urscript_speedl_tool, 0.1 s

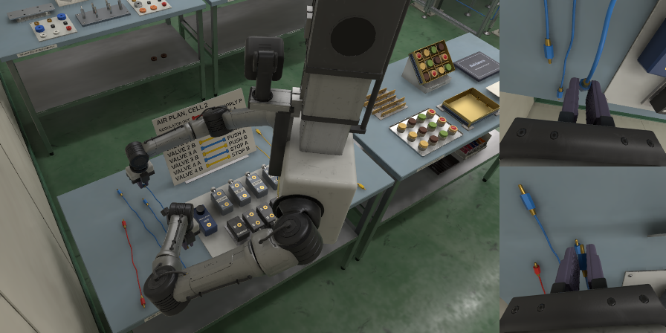R -373 1331 1053, -4 100 4, 79 1 61, 14. L -169 1332 781, 3 100 -4, 80 0 59, 14. Base. Camera 1422, 3 76 65, 100 -4 0

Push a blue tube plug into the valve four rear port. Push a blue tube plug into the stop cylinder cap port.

speedl(in_tool([-0.044, -0.001, -0.101, 0.00, -0.67, 0.02]), a=5) # right
rq_move(255) # right
speedl(in_tool([0.043, 0.011, -0.089, -0.02, 0.64, 0.01]), a=5) # left
rq_move(255) # left
set_base([0.000, 0.000, 0.00])
